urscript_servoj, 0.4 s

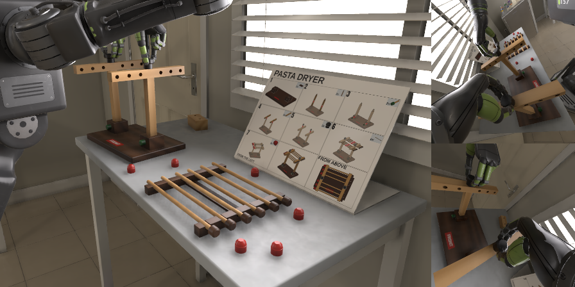R joints 114 46 -90 128 84 -71 57, 394 -77 293, 0 1 -100, 86 51 1, 24, tips 10 27 124, 24 65 125, 6 67 125, -10 42 56, -22 42 51. L joints 107 54 -89 103 126 -72 -39, 424 150 294, 0 0 -100, -4 100 0, 24, tips 22 -26 124, 23 -67 126, 6 -63 125, -10 -43 56, -22 -42 51. Torso joints 469. Base. Camera -296 -926 401, 72 61 -33, 65 -76 0
servoj([1.9937, 0.7978, -1.5660, 2.2391, 1.4597, -1.2375, 0.9950]) # right
rq_move(190) # right
set_thumb([0.010, 0.027, 0.124]) # right
set_index([0.024, 0.065, 0.125]) # right
set_middle([0.006, 0.067, 0.125]) # right
set_ring([-0.010, 0.042, 0.056]) # right
set_little([-0.022, 0.042, 0.051]) # right
servoj([1.8673, 0.9422, -1.5579, 1.8005, 2.1906, -1.2539, -0.6723]) # left
rq_move(192) # left
set_thumb([0.022, -0.026, 0.124]) # left
set_index([0.023, -0.067, 0.126]) # left
set_middle([0.006, -0.063, 0.125]) # left
set_ring([-0.010, -0.043, 0.056]) # left
set_little([-0.022, -0.042, 0.051]) # left
set_torso([0.469])
set_base([0.000, 0.000, 0.0000])

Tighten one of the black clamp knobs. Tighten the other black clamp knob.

servoj([2.0107, 0.7767, -1.5694, 2.2473, 1.4394, -1.2800, 1.0937]) # right
rq_move(231) # right
set_thumb([0.022, 0.058, 0.112]) # right
set_index([0.021, 0.048, 0.120]) # right
set_middle([0.006, 0.051, 0.119]) # right
set_ring([-0.010, 0.043, 0.056]) # right
set_little([-0.021, 0.042, 0.051]) # right
servoj([1.8480, 0.9240, -1.5390, 1.7700, 2.2238, -1.3002, -0.7600]) # left
rq_move(232) # left
set_thumb([0.009, -0.055, 0.113]) # left
set_index([0.021, -0.049, 0.120]) # left
set_middle([0.006, -0.053, 0.121]) # left
set_little([-0.021, -0.042, 0.051]) # left
set_base([0.000, 0.000, 0.0002])
